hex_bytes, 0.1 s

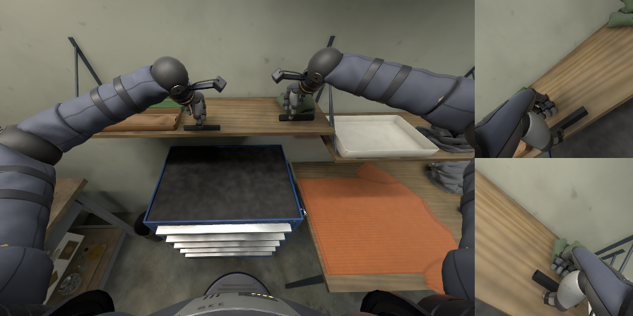R 193 327 517, 3 100 4, -1 -4 100, 41, tips 15 19 124, 21 75 126, 4 75 125, -12 75 122, -28 77 109. L -126 331 463, 1 100 3, 1 3 -100, 31, tips 15 -26 123, 21 -72 125, 4 -73 125, -12 -74 121, -28 -76 109. Base. Head 0 49. Camera 1647, 0 75 66, 100 0 0

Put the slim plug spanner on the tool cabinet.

80580184B8097F57FE9318008008008008008008008008008008008008008008007FD8048427E97F98029AE800800800800800800800800800800800800800800800800800800800800
